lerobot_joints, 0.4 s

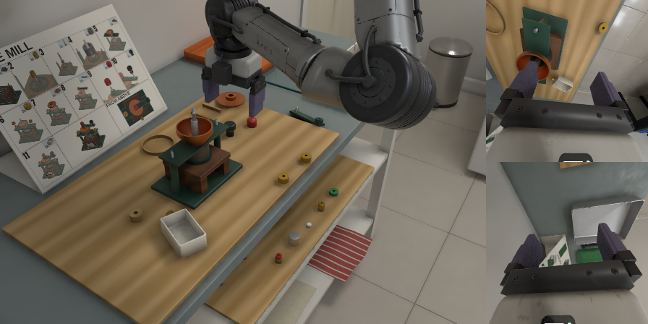R joints 49 24 -36 87 46 -115 35, 583 -213 1226, 0 0 -100, 0 100 0, 94. L joints 40 29 -107 137 31 -96 111, 149 77 1060, -1 -1 -100, 0 100 -1, 91. Torso joints 633. Base. Camera 829 525 1526, -68 -42 -60, -53 85 0
{"right_j1.pos": 48.9, "right_j2.pos": 23.7, "right_j3.pos": -35.8, "right_j4.pos": 87.1, "right_j5.pos": 46.4, "right_j6.pos": -115.2, "right_j7.pos": 34.7, "right_grip.pos": 100, "left_j1.pos": 39.6, "left_j2.pos": 28.9, "left_j3.pos": -106.7, "left_j4.pos": 136.6, "left_j5.pos": 30.6, "left_j6.pos": -96.2, "left_j7.pos": 111.1, "left_grip.pos": 97, "t1.pos": 632.8, "forward.pos": 0.0, "left.pos": 0.0, "turn_left.pos": 0.0}

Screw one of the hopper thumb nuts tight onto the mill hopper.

{"right_j1.pos": 49.0, "right_j2.pos": 23.6, "right_j3.pos": -35.8, "right_j4.pos": 87.1, "right_j5.pos": 46.3, "right_j6.pos": -115.2, "right_j7.pos": 34.7, "right_grip.pos": 100, "left_j1.pos": 33.7, "left_j2.pos": 39.8, "left_j3.pos": -113.7, "left_j4.pos": 132.0, "left_j5.pos": 17.3, "left_j6.pos": -84.2, "left_j7.pos": 114.0, "left_grip.pos": 97, "t1.pos": 632.6, "forward.pos": -0.2, "left.pos": 0.0, "turn_left.pos": 0.0}
